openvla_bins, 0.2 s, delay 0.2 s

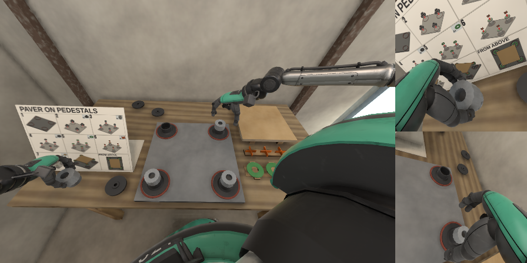R 112 -57 547, -4 66 75, -79 -48 38, 84, tips 15 -3 124, 24 96 125, 6 96 125, -10 40 66, -22 39 59. L -474 160 476, -3 67 75, 26 72 -64, 50, tips 15 -13 124, 24 -77 125, 6 -78 125, -9 -41 57, -21 -41 52. Base. Head -28 45. Camera 583, 3 -67 -75

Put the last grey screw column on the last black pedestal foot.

128 128 128 128 128 128 225 128 128 128 128 128 128 128 128 128 128 128 128 128 128 128 154 119 120 129 122 121 94 128 128 128 128 128 128 128 128 128 128 127 127 128 128 128 128 128 128 128 128
